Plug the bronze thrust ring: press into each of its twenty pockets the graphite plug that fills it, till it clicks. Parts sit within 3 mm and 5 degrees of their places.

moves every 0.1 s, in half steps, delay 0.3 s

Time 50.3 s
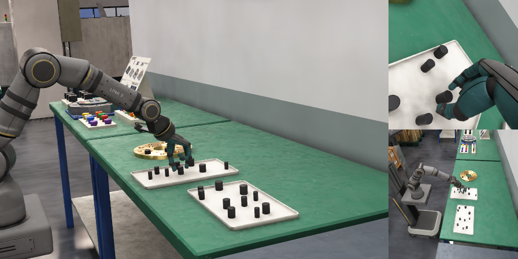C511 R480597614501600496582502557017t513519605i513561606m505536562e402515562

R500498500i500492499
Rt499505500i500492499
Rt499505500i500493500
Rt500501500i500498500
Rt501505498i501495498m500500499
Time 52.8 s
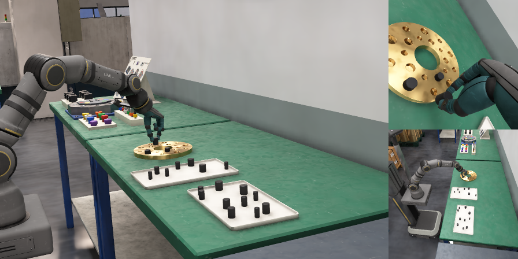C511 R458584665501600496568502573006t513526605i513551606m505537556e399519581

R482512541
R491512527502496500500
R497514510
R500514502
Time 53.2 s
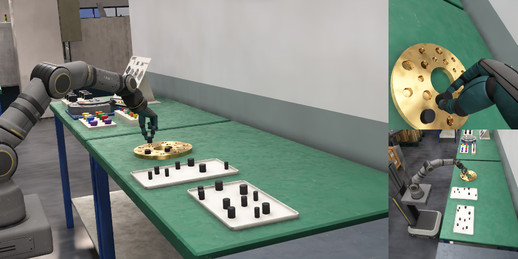C511 R452586678501600496564503577006t513526605i513551606m505537556e400525589

R502512498
R502508498
R502504498
R502502498
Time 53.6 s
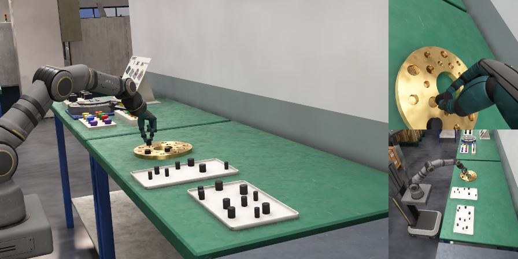C511 R452589681501600497563502577006t513526605i513551606m505537556e400528592

hold
hold
hold
R502506500
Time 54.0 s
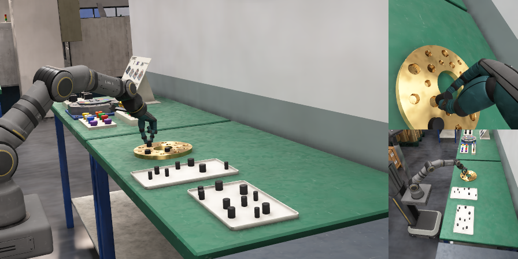C511 R452590681501600497563502577006t513526605i513551606m505537556e401528592

R504514502
R502518502
R502514502
R500508500
hold
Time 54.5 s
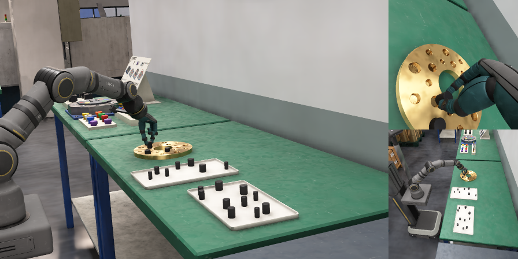C511 R452592681501600497563502577006t513526605i513551606m505537556e401529592

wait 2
R500500496
R500502496
R500506496
R502506498
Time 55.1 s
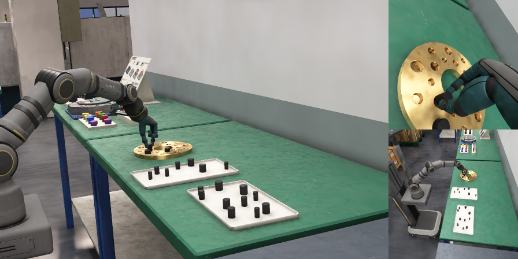C511 R452593681501600497563502577006t513526605i513551606m505537556e401530593

R502508498
R500508498
R500506498
hold
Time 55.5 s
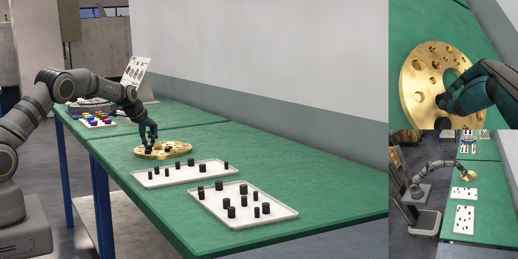C511 R452594681501600497563502577006t513526605i513551606m505537556e401529593

hold
hold
R500504498t501511497i502490497m500501498
R500508500i502489497
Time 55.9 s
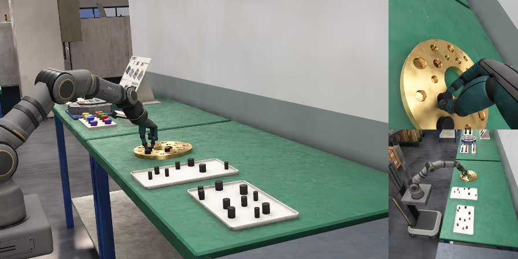C511 R452596681501600497563502577006t513526605i513551606m505537556e401530593

R500510500
R500508500m500500498
R500508498
R500506498
R500500498
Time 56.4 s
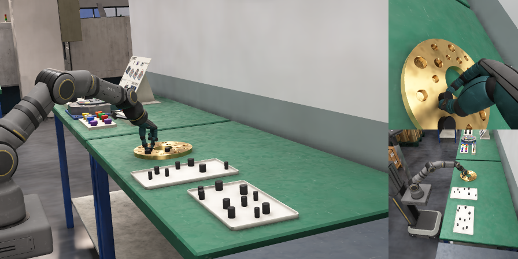C511 R452597681501600497563502577006t513526605i513551606m505538554e401530593

R500494500
R500494500
hold
hold
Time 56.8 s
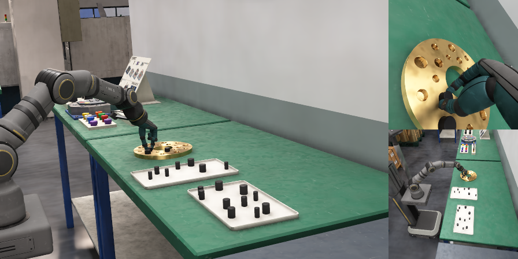C511 R452597681501600497563502577006t513526605i513551606m505538553e401530593

R502492498t501506498i501494498
R502486498t500501500i500499500
R504474496t500499500i500501500
R505462490500502500500t500499500i500502500
R512460471500504500500t500497500i500504500m500500501
R521462451500508500500t500494499i500508499m500499504
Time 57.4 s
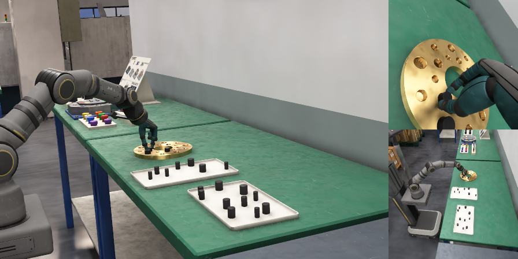C511 R452596681501600497563502577007t513525605i513551606m505537553e401530593

R534464428500510500500t500496499i499506499
R543470411498510500500m500499506
R548480401498510500500m500500505
R550488397500512500500m500500505
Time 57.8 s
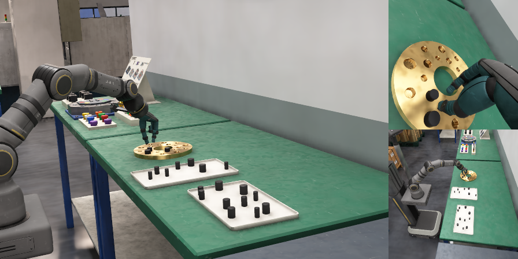C511 R454589677501600497565501576011t513523605i513555606m505537554e400526590

R552492393500512500500i500499500m500500502
R554494391500512500500i500499500m500500502
R550498393498512500500
R546502401498510500500
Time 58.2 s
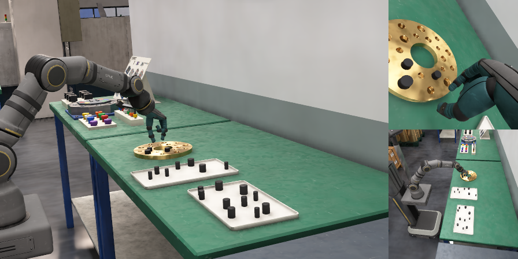C511 R462585659501600497570501571015t513520604i513559605m505536560e400519579

R539506418498508502500
R536510434500508502500
R527512452500506500500
R518512467500504500500
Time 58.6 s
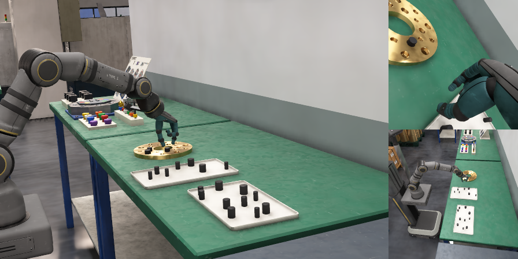C511 R472584639501600496576501565015t513520604i513558605m505536562e399515570

R509514481
R504516492500502500500
R502514498
R502510500
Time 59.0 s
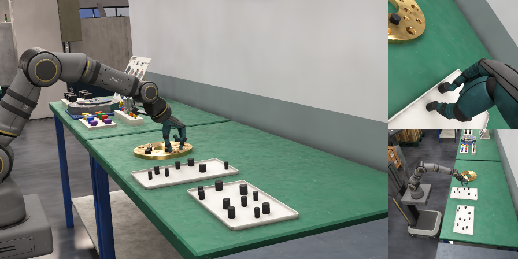C511 R477586629501600496578502563015t513520604i513558605m505536562e400515567

R502506500
R500504500
hold
hold
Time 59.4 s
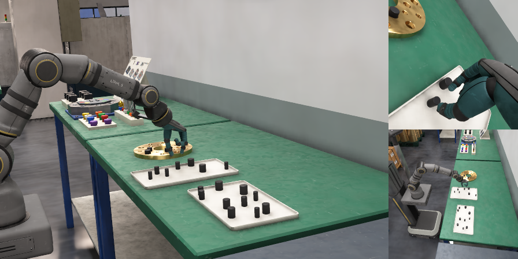C511 R478589628501600496579502562015t513520604i513558605m505536562e401515567

hold
R502510498
R502520498
R500528498
R500526498
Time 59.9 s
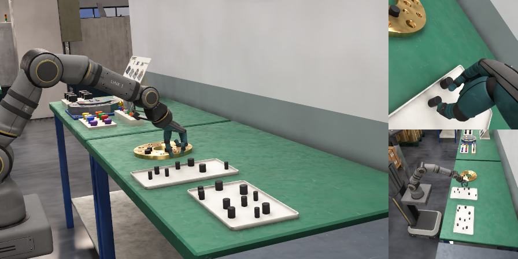C511 R478590628501600496579502562015t513520604i513558605m505536562e401515567

R500522498
R500516498
R500510498
hold
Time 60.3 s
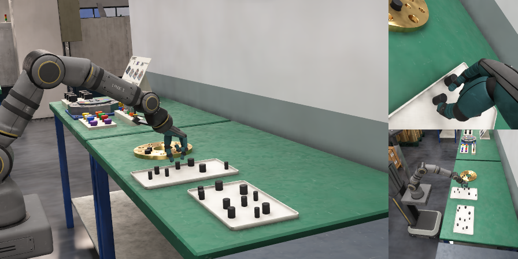C511 R478594628501600496579502562015t513520604i513558605m505536562e402516567

hold
hold
Rt500504500i500495500
R500498500
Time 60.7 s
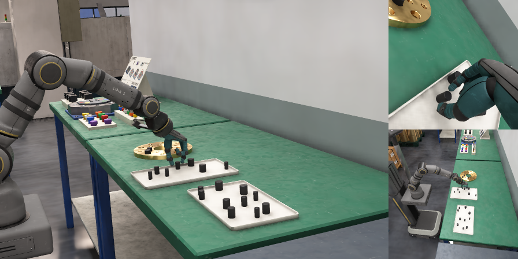C511 R478596628501600496579502562015t513520604i513558605m505536562e403517568

R500500502i500495500
Rt500503500i501495500
R500500500t500503500i501495500
Ri501495500
Rt499503500i500495500
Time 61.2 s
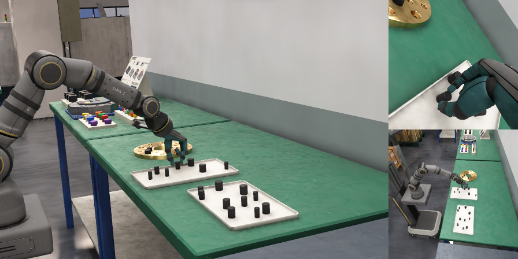C511 R478596628501600496579502562009t513523604i513554605m505536562e403517568

Rt500501500i500497499
Rt500505499i500494498m500500498
Rm500500497
R500494500t501508498i501494498
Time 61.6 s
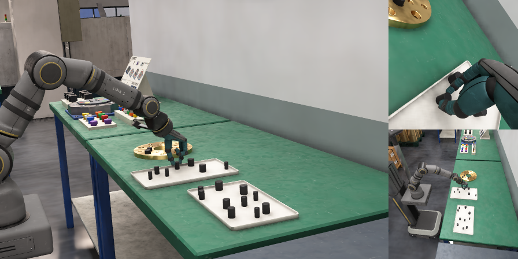C511 R478596628501600496579502562006t513525604i514550606m505536562e403517568

R500488500m500500497
R500474502m500500497e497496490
R502460502500498500500i501494498
R497450512
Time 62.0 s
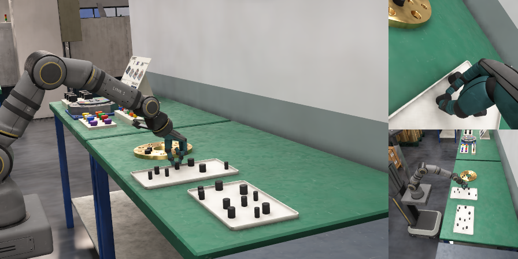C511 R478596628501600496579502562005t513525604i513549605m506536559e403517568

R488450533500496500500m500501498
R477458557500494500500
R471468580500492500500
R465482592500490500500
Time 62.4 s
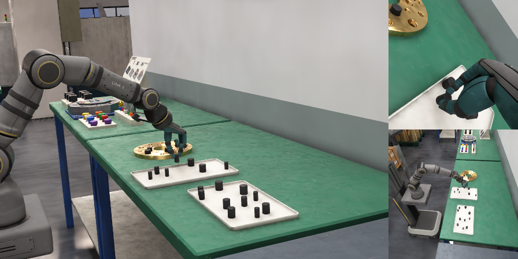C511 R477590629501600496578502562004t513526604i513549605m506536557e402516566

R464494598500490500500
R465504594500490500500
R469510590502492500500
R474512578502494500500
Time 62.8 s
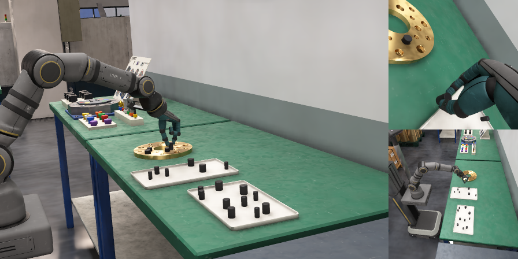C511 R472583643501600496575502566005t513526604i513549605m506538555e401516572

R478512565502494500500
R483514549500494500500
R486516533
R493518518
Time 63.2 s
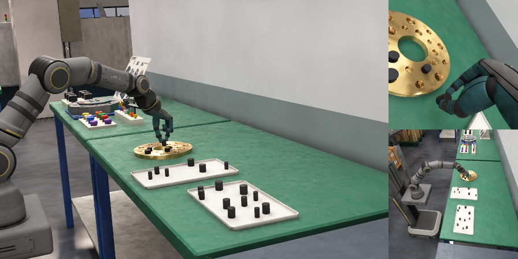C511 R466585660501600496571502570005t513526604i513549605m506538555e402521581

R496516506
R500512500
R502508500
hold
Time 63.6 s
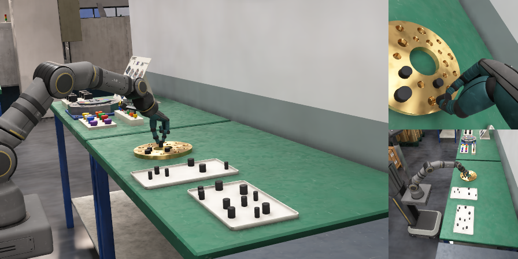C511 R463588668501600496569502572005t513526604i513549605m506538555e403525586

hold
hold
R502508500
R502516502
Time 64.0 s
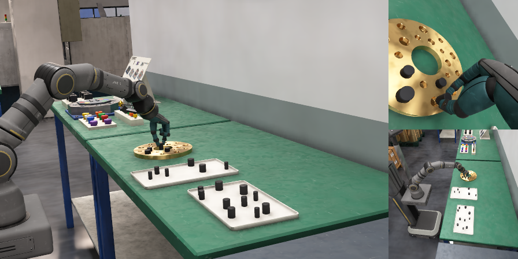C511 R463590668501600496569502572005t513526604i513549605m506538555e403526586

R502520500
R502516498
R502512498
R502510500
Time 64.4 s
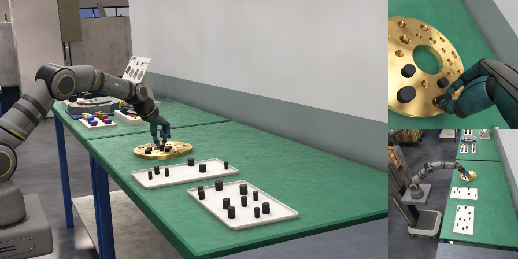C511 R463592669501600496569502572005t513526604i513549605m506538555e404526587

R502508500
R502508500
hold
hold
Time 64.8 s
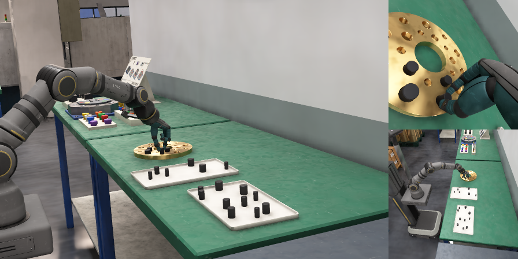C511 R464595669501600496569502572005t513526604i513549605m506538555e404527587

hold
R502506498t501508498i501493498
R502510498t501509498m500500499
R502512498i501492498m500500498
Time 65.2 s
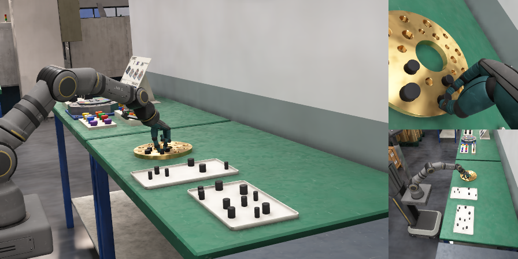C511 R464595669501600496569502572005t513526604i513549605m506538555e404528587

R500508498
Ri501493498
hold
R502500500
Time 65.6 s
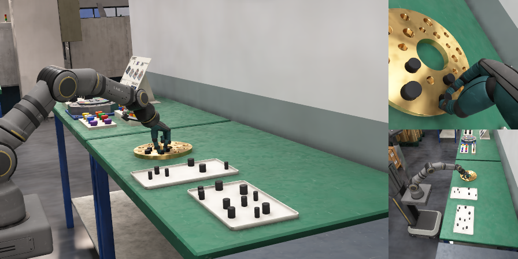C511 R464597669501600496569502572005t513526604i513548605m506538554e405528588

R500496500
R500494500
hold
hold
hold
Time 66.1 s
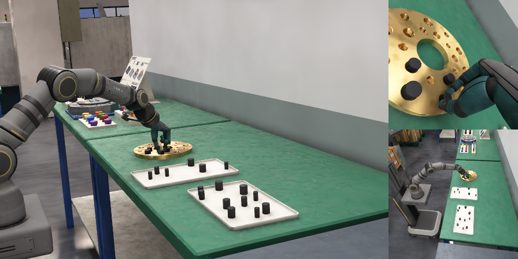C511 R464597669501600496569502572005t513526605i513548606m506538553e405528588

R502494500t501505499i501496499
R502488500t500501500i500500501
R502474496t500499500i500501500
R501460488t500499500i500502500
R500456466500502500500t500497500i499505499m500500501
R499456442500504500500t500494500i499510500m500499504
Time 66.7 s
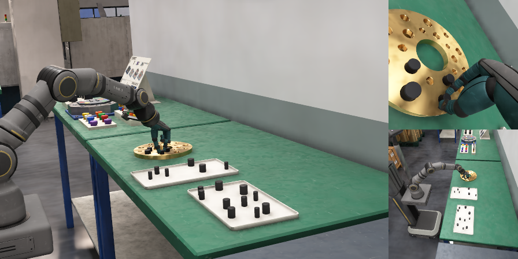C511 R464596669501600496569502572006t513525605i513549606m506538553e404528587

R501462414500508500500t500496500i499508500
R504470396500508502500i500505500m500498504
R503482382500510502500m500500505
R501490376500510500500
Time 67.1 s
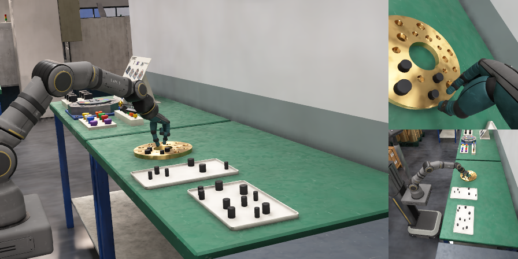C511 R464588663502600496570501571010t513522605i513553606m506537554e402522583

R497498378500508500500
R497502386498508502500m500500502
R498506402498508502500
R497510418
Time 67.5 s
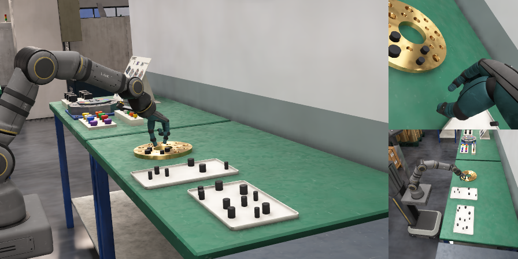C511 R464584643502600497574501567014t513520605i513558606m506536560e395513570

R497512440498504500500
R498514458
R499516478500502502500
R499516490
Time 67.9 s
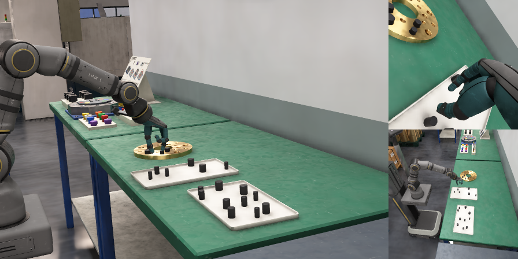C511 R463585623501600497577501563015t513520605i513558606m506536562e388508562

R498512496
R498510498
R500506500
R502504500
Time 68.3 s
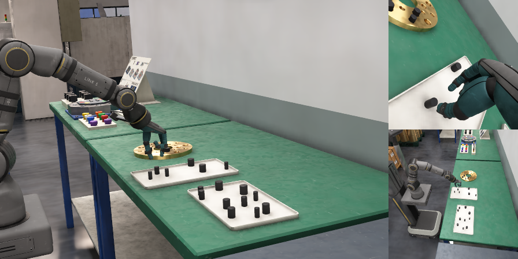C511 R463588618501600497578501562015t513520605i513558606m506536562e387507560

hold
hold
hold
R500512500
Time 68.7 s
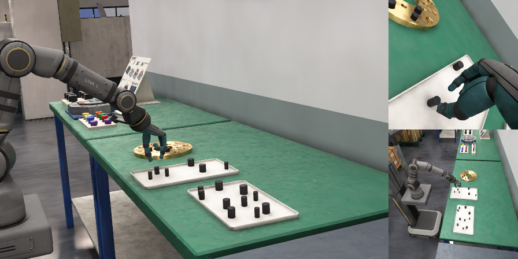C511 R462589618500600497578502562015t513520605i513558606m506536562e387508560

R500522500
R500528500
R500526500
R498524500
R500518500
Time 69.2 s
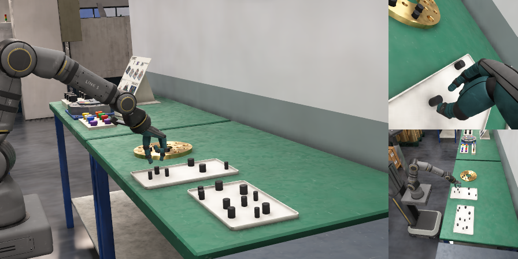C511 R462591618500600497578502562015t513520605i513558606m506536562e388508561

R500510500
hold
hold
hold
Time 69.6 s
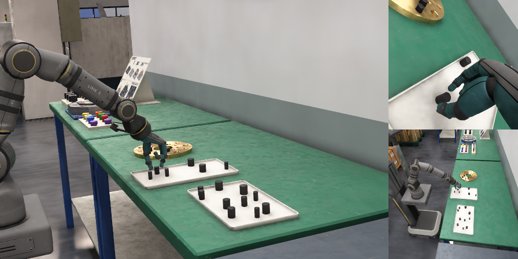C511 R462596618500600497578502562015t513520605i513558606m506536562e390509561

Rt500506500i500494500
hold
Rt500506500i500494500
Rt500506500i501493500
R502500498t500506500i501494500
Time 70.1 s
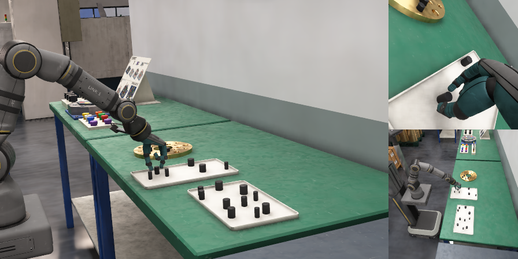C511 R462597618500600497578502562011t513522605i513556606m506536562e390509561

Rt500502499i500498499
Rt500505498i500494498
Rt501507497i501493497m500500498
R502494500i501492498m500500497
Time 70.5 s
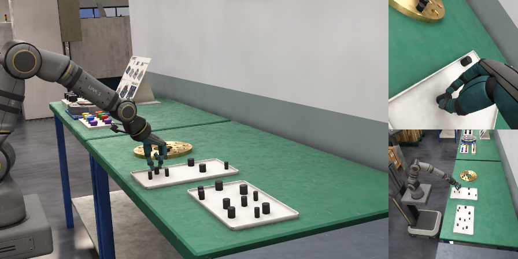C511 R462596618500600497578502562004t513527605i513551606m506536562e390509561

R500484500
R500470502m500500497
R496458508500498500500m500500497
R494454528500496500500
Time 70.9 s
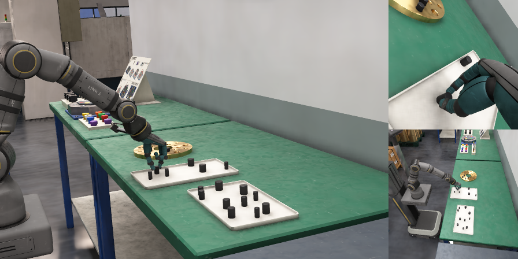C511 R462596618500600497578502562004t513527604i513550606m506536560e390509561

R489460559500492500500
R487468587500490500500m500500498
R484474609500488500500
R479480619500486500500
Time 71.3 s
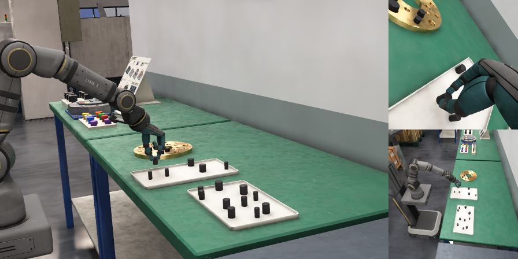C511 R461588622501600497577502563004t513527604i513550606m506536557e387508561

R471488622500484500500
R465494620500486500500
R463500618500486500500
R464504614502486498500
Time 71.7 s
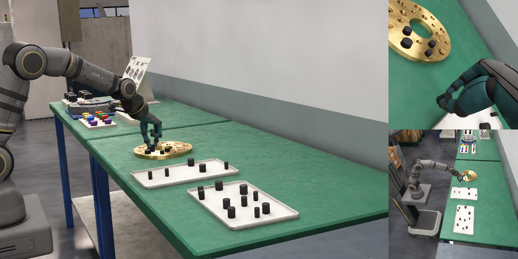C511 R458584642501600496572502570004t513527604i513550606m506536555e391510567

R464506610502486498500
R464506600502488500500
R465506584502490500500
R471508562502492500500
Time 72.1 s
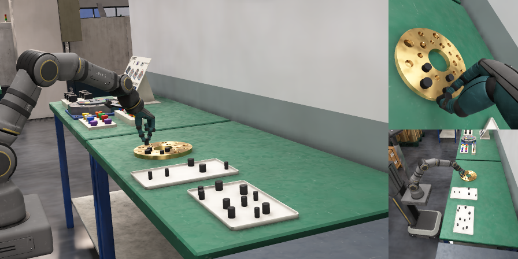C511 R451584665501600496565502576004t513527604i513550606m506536555e396516579

R478510541
R487514525500496500500
R495516510
R500516502
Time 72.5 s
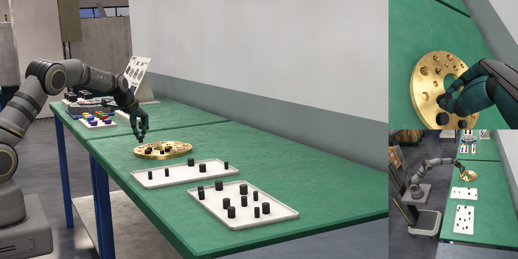C511 R444586680501600496560502580004t513527604i513550606m506536555e397523589

R502512498502500500500
R502508500
R500504498
R500502500
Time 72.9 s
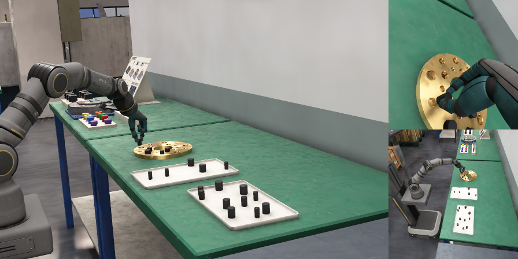C511 R443589682502600496559502581004t513527604i513550606m506536555e397525591

R500500498
hold
hold
hold
R500508500502500500500
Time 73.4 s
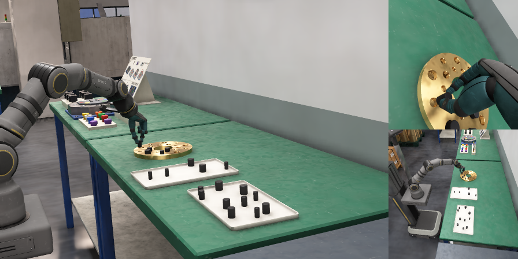C511 R443590682502600497559502581004t513527604i513550606m506536555e398525592

R498518500504500498500
R496520498e504502498
R498516498
R500512498
R502512500
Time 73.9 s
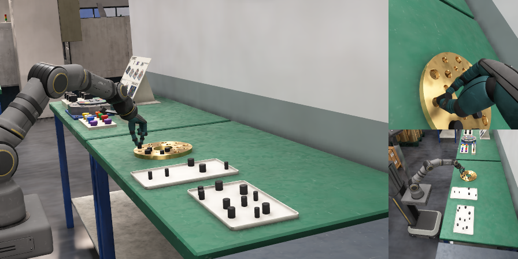C511 R443592683502600498559500581004t513527604i513550606m506536555e397525592

R500510500
R500510498
hold
hold
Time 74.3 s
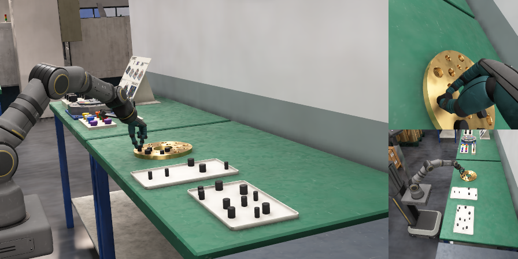C511 R443595683503600498559500581004t513527604i513550606m506536555e398526591

hold
R500504498t500508498i501491497m500501499
R500508498i502490496
R500510498m500501498
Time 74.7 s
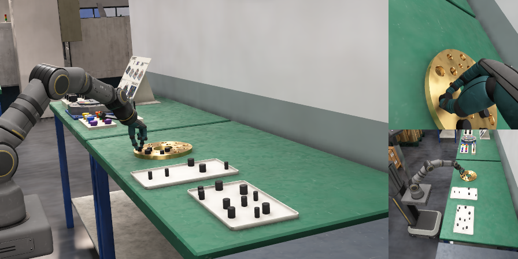C511 R443596683503600498559500581004t513527604i513550606m506536555e398526592

R500510500t501509498
Ri501491497
hold
R502500500
